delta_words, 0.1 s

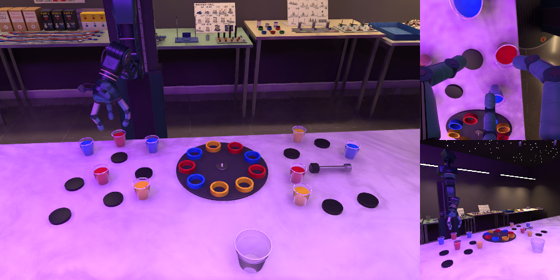R -352 545 972, 0 100 -1, 63 0 78, 76, tips 0 -47 152, 39 23 153, -40 23 153. Base. Camera 671, 0 54 84, 100 0 0

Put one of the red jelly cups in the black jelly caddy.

R right 1 away 19 cw 7 open 1t500500500i500501500m500501500 B500500500
